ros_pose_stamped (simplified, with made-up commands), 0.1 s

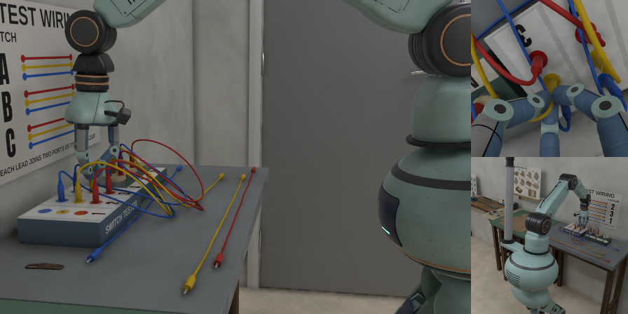R 609 48 86, 6 0 -100, 87 50 5, 0, tips 0 -5 146, 12 5 147, -4 3 146. Base. Camera 224 885 308, 13 -97 -22, -99 -14 0
pose: {position: {x: 0.6087, y: 0.0483, z: 0.0863}, orientation: {x: 0.502, y: 0.864, z: 0.014, w: 0.026}}
gripper: {position: 0.0000}
thumb: {thumb_x: 0.0000, thumb_y: -0.0053, thumb_z: 0.1463}
index: {index_x: 0.0118, index_y: 0.0050, index_z: 0.1469}
middle: {middle_x: -0.0037, middle_y: 0.0025, middle_z: 0.1464}
base: {forward: 0.0000, left: 0.0000, turn_left: 0.000}

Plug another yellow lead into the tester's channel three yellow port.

pose: {position: {x: 0.6086, y: 0.0482, z: 0.0766}, orientation: {x: 0.502, y: 0.864, z: 0.011, w: 0.022}}
gripper: {position: 0.0143}
thumb: {thumb_x: 0.0000, thumb_y: -0.0179, thumb_z: 0.1466}
index: {index_x: 0.0153, index_y: 0.0090, index_z: 0.1463}
middle: {middle_x: -0.0153, middle_y: 0.0089, middle_z: 0.1468}
base: {forward: 0.0001, left: 0.0000, turn_left: 0.000}
